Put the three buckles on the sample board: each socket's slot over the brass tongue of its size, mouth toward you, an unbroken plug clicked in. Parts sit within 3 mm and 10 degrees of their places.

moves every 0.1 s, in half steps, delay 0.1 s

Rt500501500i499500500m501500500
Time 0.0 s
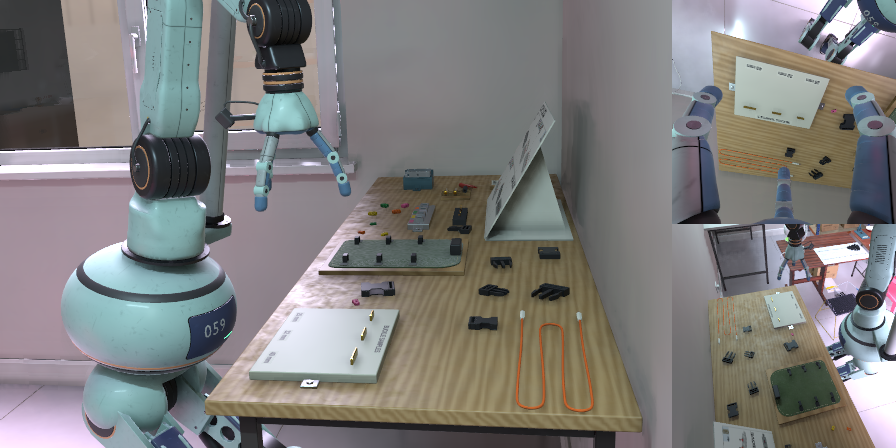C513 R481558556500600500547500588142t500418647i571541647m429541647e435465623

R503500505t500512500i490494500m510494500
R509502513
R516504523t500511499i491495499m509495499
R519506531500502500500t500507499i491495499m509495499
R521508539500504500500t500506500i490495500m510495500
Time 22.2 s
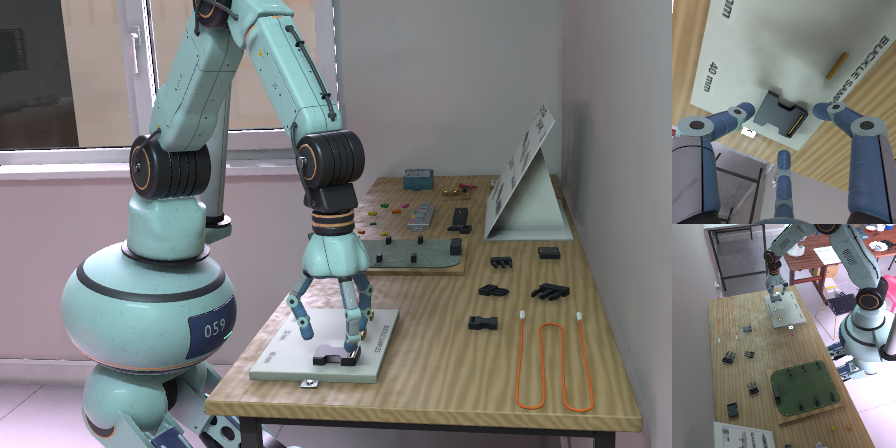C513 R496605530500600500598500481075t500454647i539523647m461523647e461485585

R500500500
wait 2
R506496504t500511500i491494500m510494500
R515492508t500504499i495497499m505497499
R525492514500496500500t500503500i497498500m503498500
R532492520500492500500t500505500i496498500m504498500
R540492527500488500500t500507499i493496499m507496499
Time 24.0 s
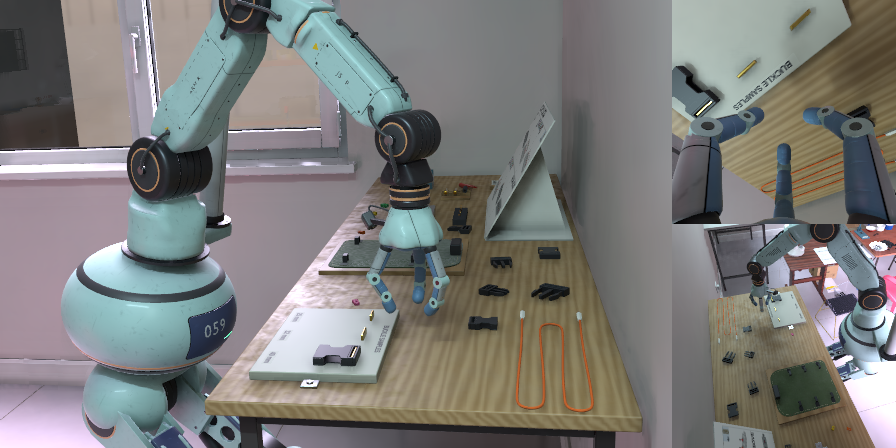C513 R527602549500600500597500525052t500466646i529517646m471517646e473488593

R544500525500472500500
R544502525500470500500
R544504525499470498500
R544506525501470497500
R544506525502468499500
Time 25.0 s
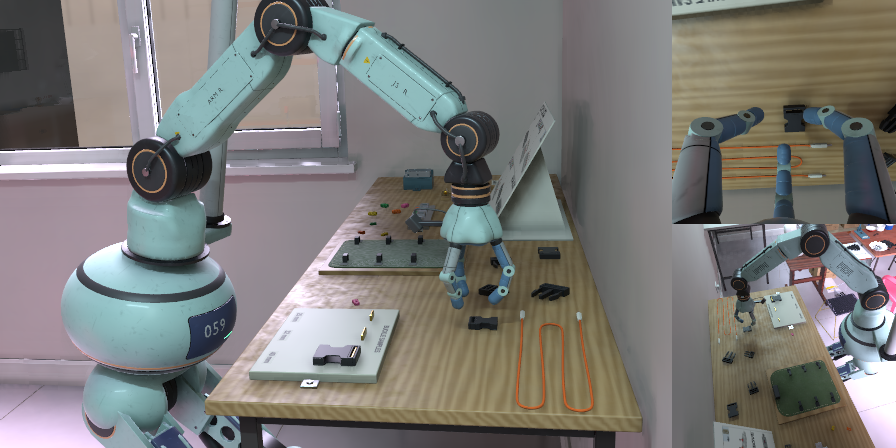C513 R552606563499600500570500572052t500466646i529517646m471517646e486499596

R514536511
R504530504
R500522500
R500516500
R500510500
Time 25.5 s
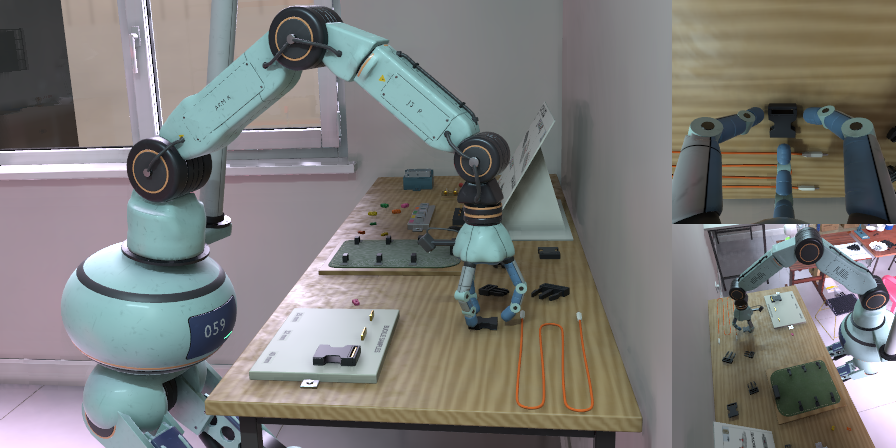C513 R555614565500600500568500573052t500466646i529517646m471517646e490503596

R500506500
R499504498
hold
hold
hold
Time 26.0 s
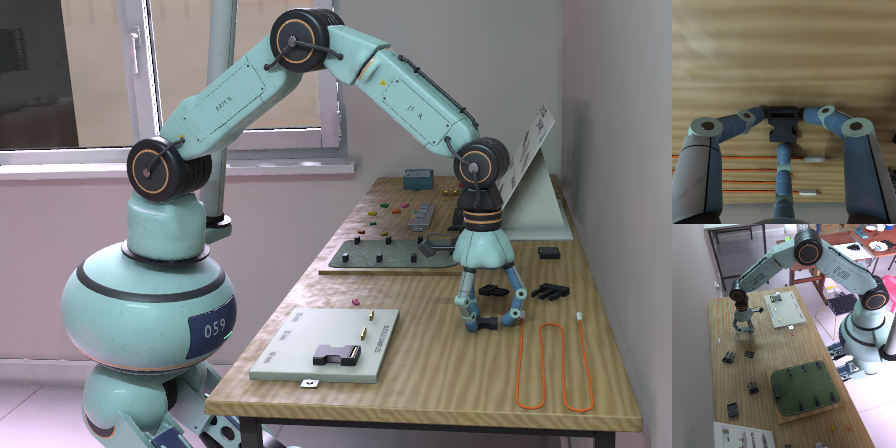C513 R554616565500600500568500573052t500466646i529517646m471517646e490503596

Rt500505502i496498501m503498500
hold
Rt500506502i496498501
Rt500507501i496497501
Rt500507501i496497501
Rt500507501i495497501
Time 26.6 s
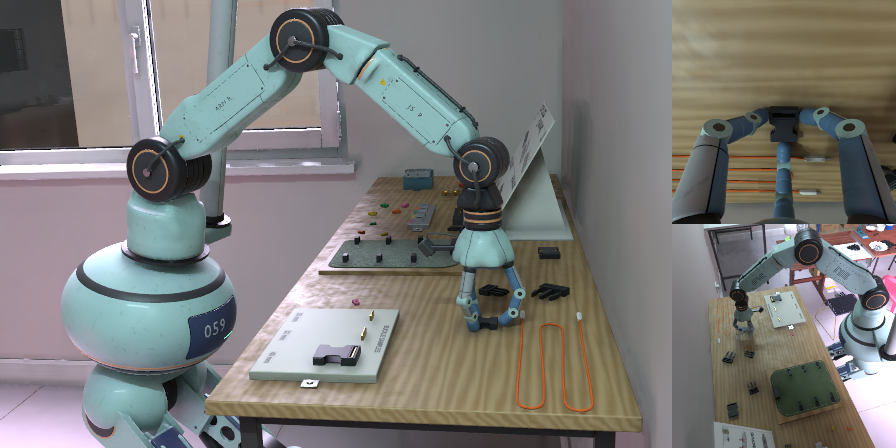C513 R554615565500600499568500573041t500473649i524514648m474515646e490503596

Rt500510499i495497500
Rt500513497i494496500
Rt500518493i494495499
Rt500518492
Rt500518492m501500501
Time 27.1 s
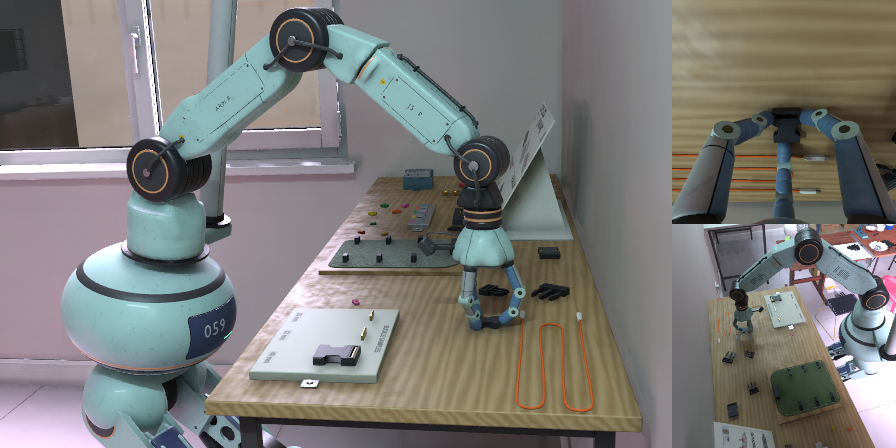C513 R554615565500600500568500573038t500480649i524517650m473516646e490503596

Rt500518491i496495499m501499501
Rt500518491m502498501
R501504502t500517491m504496500
Rm505495498
R501502502
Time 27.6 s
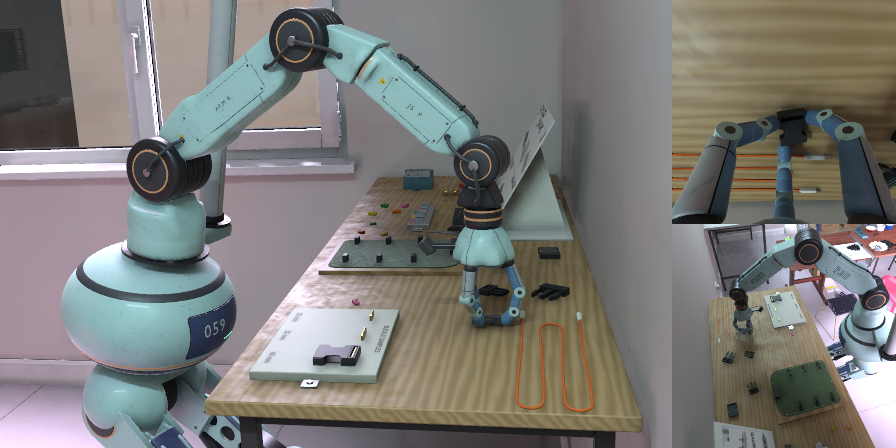C513 R555615565500600500568500573037t500487645i527522651m473517648e490503596

R501500502
R500498500
R500496500t500495503m500499499
R500494500t500492504
Rt500491504m500498498
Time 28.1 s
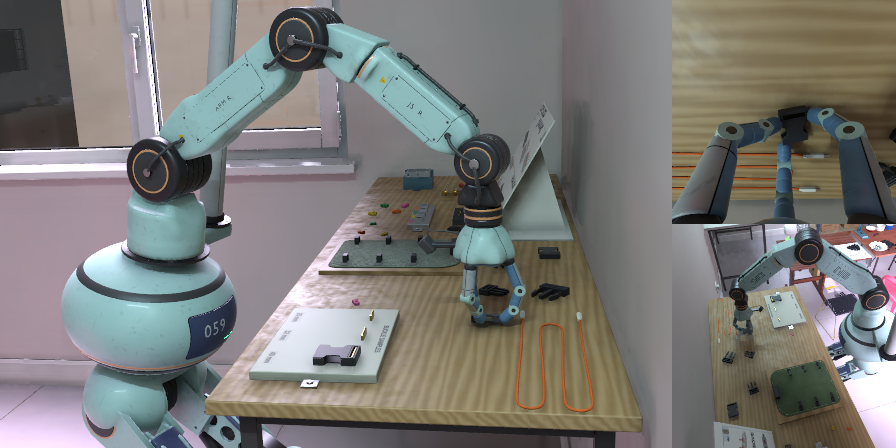C513 R555614565500600500568500573038t500483647i528520651m474515647e489503596

R500496500t500494503i493493498m500499499
Rt500501501i496495499
R500496500t500509498m500501501
hold
hold
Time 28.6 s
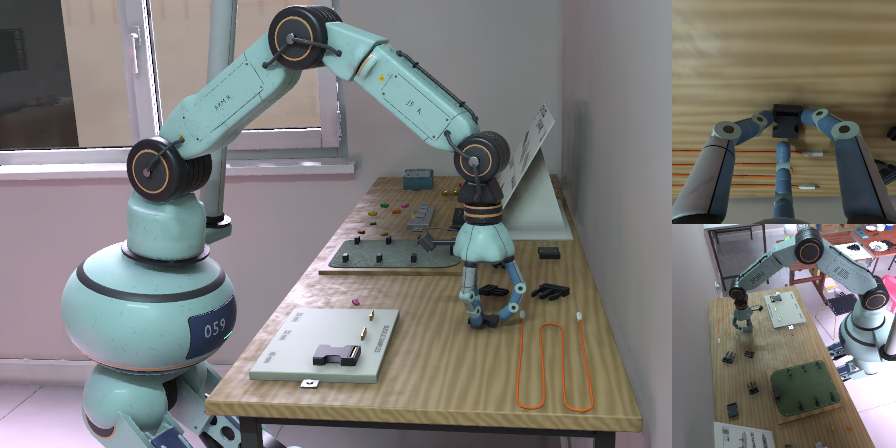C513 R555613565500600500568500573038t500480649i526518651m474515646e489502596

Rt500507496
Rt500506496
Rt500506496
Rt500508495i495494499
R500502500t500509494
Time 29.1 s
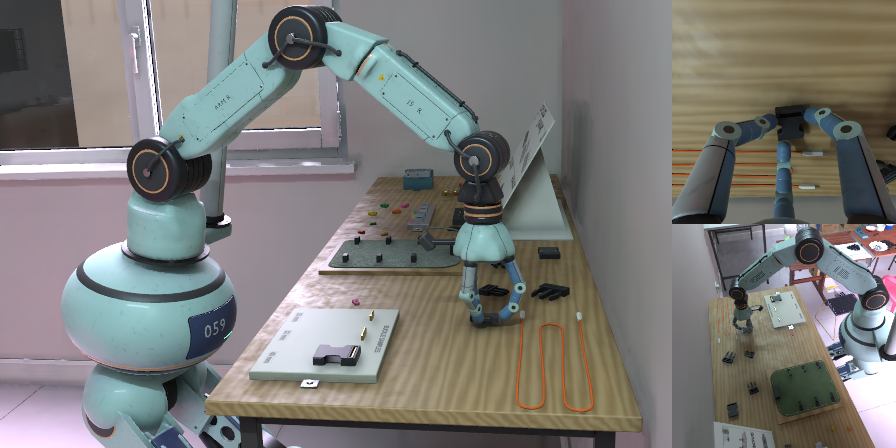C513 R555613565500600500568500573038t500484646i528519652m474515647e489502596

R500506500t500509495
R500508500
R500508500
R500506500
hold
